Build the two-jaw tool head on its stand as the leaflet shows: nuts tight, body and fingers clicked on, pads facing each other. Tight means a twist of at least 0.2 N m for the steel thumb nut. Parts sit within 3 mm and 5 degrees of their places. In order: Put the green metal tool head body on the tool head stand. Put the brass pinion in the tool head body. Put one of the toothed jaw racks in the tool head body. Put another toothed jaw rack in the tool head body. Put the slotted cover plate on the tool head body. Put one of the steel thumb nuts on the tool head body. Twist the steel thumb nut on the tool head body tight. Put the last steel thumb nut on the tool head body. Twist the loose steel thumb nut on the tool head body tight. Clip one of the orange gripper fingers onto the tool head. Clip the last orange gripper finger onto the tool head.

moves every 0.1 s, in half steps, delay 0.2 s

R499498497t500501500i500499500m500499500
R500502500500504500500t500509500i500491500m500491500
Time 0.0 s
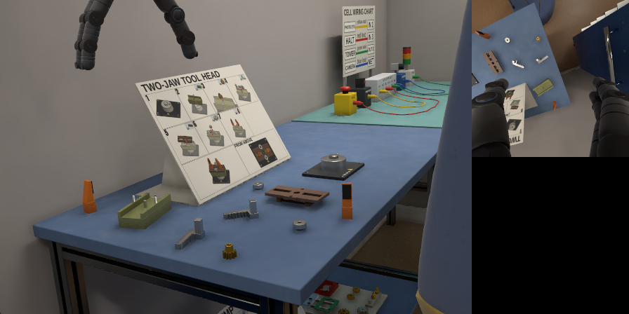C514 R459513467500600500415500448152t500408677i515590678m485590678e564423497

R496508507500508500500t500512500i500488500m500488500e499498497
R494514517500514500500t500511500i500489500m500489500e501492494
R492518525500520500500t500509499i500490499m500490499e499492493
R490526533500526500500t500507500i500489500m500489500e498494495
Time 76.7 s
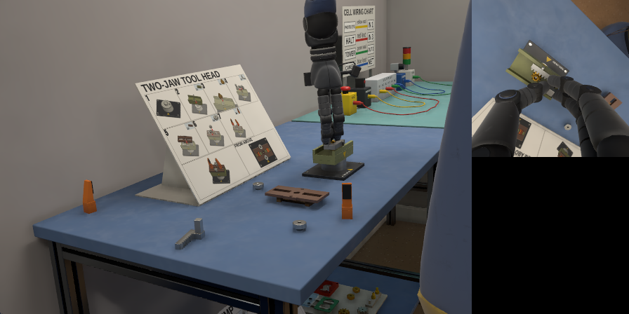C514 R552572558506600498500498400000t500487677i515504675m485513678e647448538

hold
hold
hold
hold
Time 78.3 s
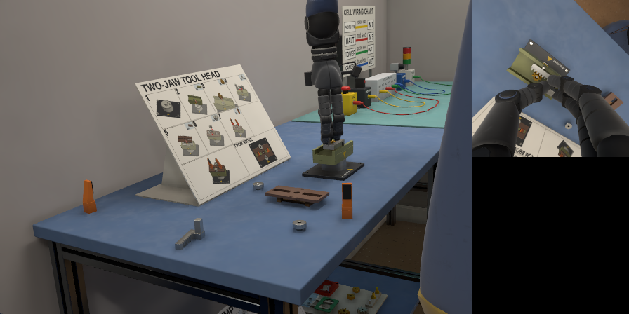C514 R551572558505600499500499400000t500487677i515504675m485513678e648449538

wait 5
R502498496
hold
hold
R499498497
hold
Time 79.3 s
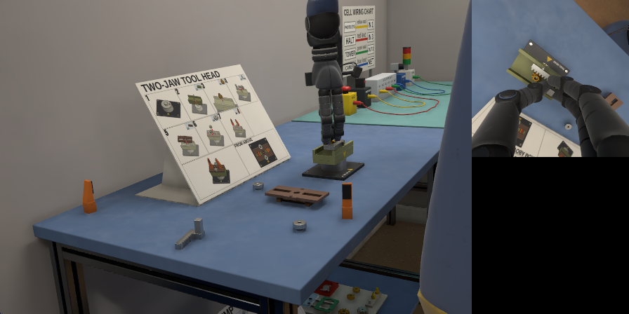C514 R552572558505600499500499400000t500487677i515504675m485513678e649449538

R499498497
R499498497
R500500496
R500500496
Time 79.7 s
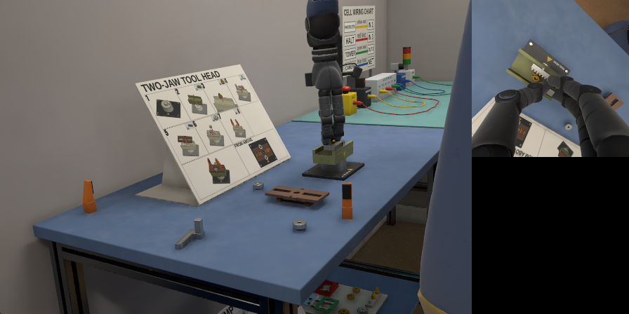C514 R552573558505600499500499400000t500487677i515504675m485513678e649449538

R499500497
R499500497
R499500497
R499500497
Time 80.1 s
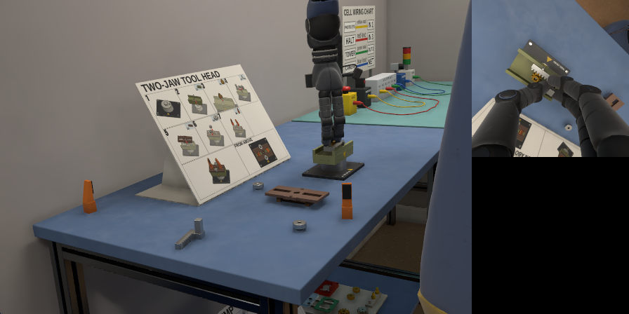C514 R552573558505600499500499400000t500487677i515504675m485513678e648449538

R499500497
R499502497
hold
R499500497
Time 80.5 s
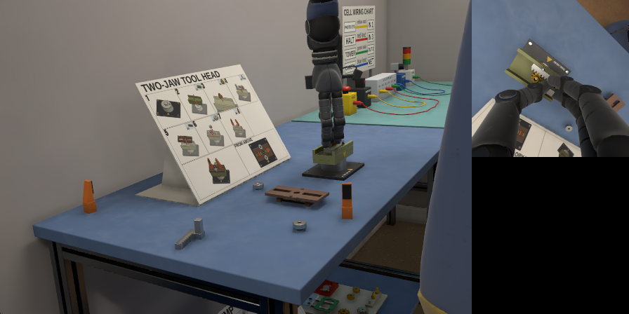C514 R552574558505600499500499400000t500487677i515504675m485513678e648450539

hold
hold
R499496497
hold
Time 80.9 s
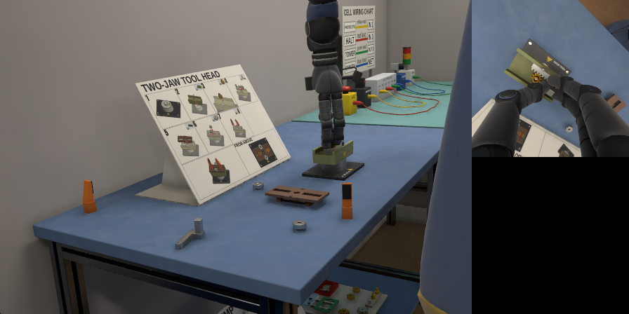C514 R552575558505600499500499400000t500487677i515504675m485513678e648450539

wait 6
R498498495
hold
hold
hold
Rt500504498m500494498
Rt500499500m500499500
Rt500498500i500502500m500502500
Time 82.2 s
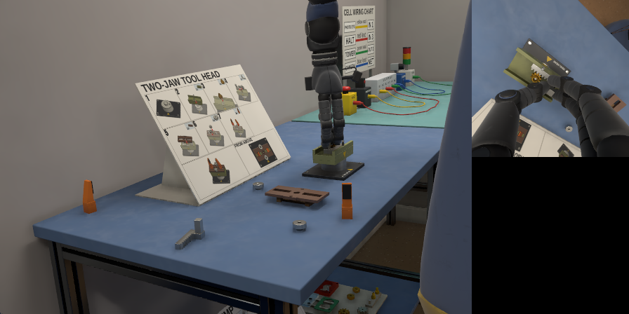C514 R552575558505600499500499400000t500487677i515504675m485513678e648450539

Rt500498500i500503500m500503500
Rt500497500i500505500m500504500
Rt500496500i500508501m500504500
Ri500509502m500502500
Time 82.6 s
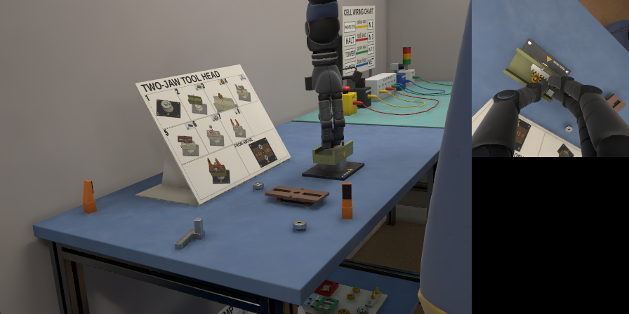C514 R552575558505600499500499400002t500485677i515505675m485514679e648450539

Ri500508502
Ri500505502
Ri500503501
hold
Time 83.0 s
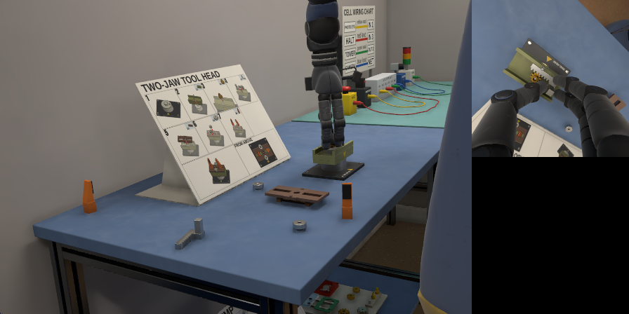C514 R551575558505600499500499400011t500482677i515514677m485518679e648450539

hold
R499480497t500498500
R499462497
R496448491t500499500
R487446482t500501500
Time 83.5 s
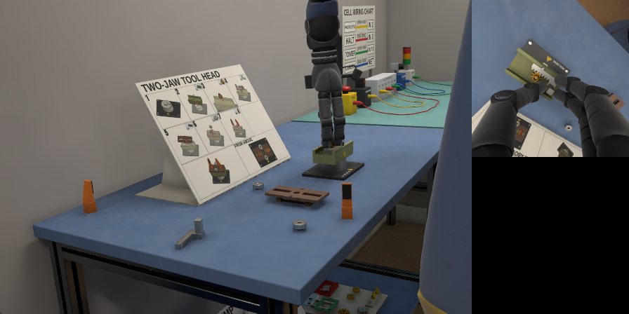C514 R551574558505600499500499400013t500482677i515516678m485518679e648450539

R466462460500498500500t500501500e475478492
R448484440500494500500
R439496431500494500500
R435500429499494502500
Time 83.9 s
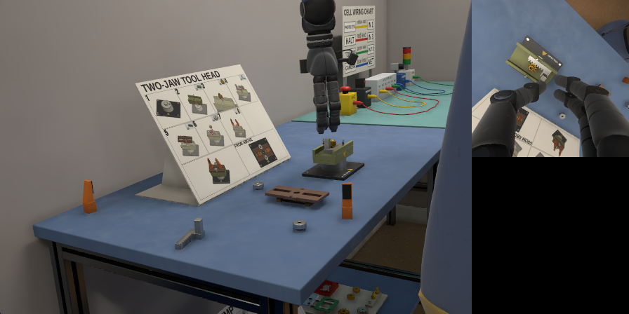C514 R547564552504600499501499400013t500481677i515516678m485518679e647445536

R438502428499494502500e448500500
R439502426499496502500e443498498
R437502425499496502500e438502498
R436502427499494502500e438504498
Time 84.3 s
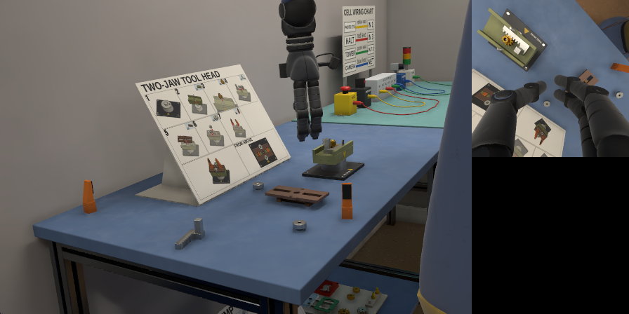C514 R535565539504600500505499400013t500481677i515516678m485518679e635443536

R436502427501494503500e437504495
R435500424501494503500e437504492
R437500425499494502500e435506491
R437500425499494502500e433506490
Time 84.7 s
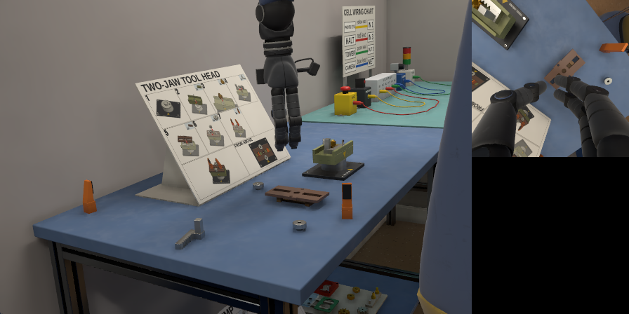C514 R519566521503600500509500400013t500481677i515516678m485518679e621442534

R437502425499494502500e430506487
R437502425499494502500e429508484
R435500424499494502500e429508482
R436500427501496503500e430506478
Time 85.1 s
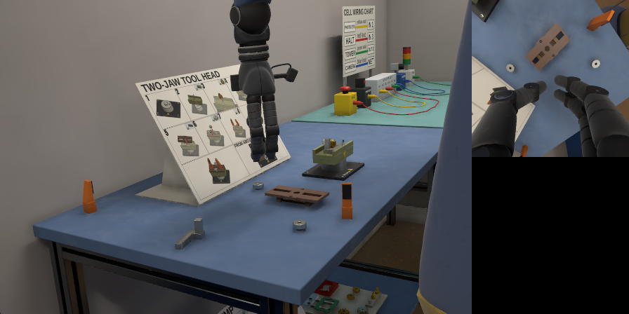C514 R506566506502600500514500401013t500481677i515516678m485518679e605442531

R436500427501496503500e430506475
R435502424499494502500e428508474
R438508428499494502500
R442518432499494502500
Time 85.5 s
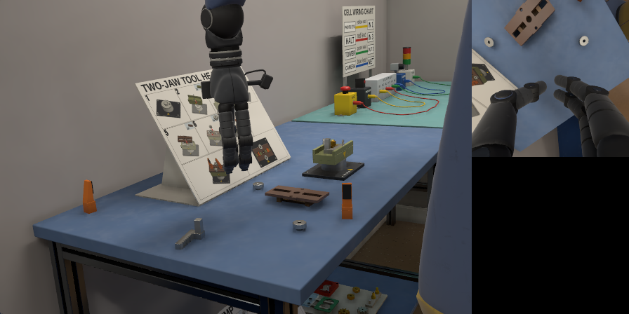C514 R492567490501600501517500402013t500481677i515516678m485518679e589443525

R454534445
R465546458
R475544469
R483532480e474522494
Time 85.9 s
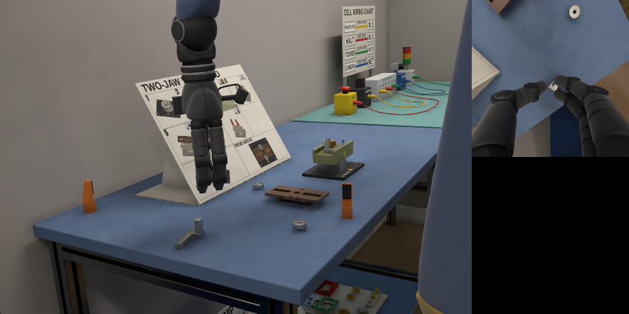C514 R481573477501600500521500402013t500481677i515517678m485518679e574446520

R493516487
hold
hold
hold
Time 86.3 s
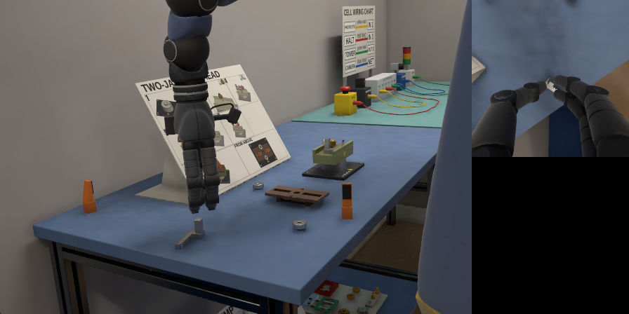C514 R478579474501600500521500402013t500481677i515517678m485518679e568451518

hold
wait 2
R499502497t500495500i500506500m500505499
R499506497
R498510499
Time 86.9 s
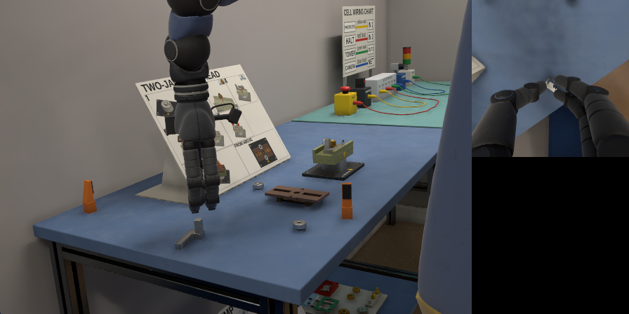C514 R478579474500600500521500402013t500481677i515517678m485518679e568451518

R496514498m500502500
R499518497
R500518496
R500518496
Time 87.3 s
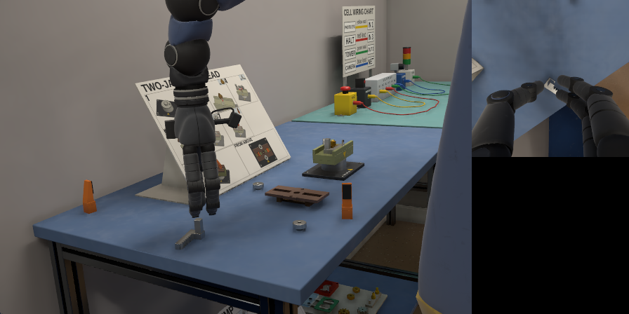C514 R477581474500600500521500402023t500477677i515522678m485522678e567453519

R499518497
R501518498
R501516498
R500512496
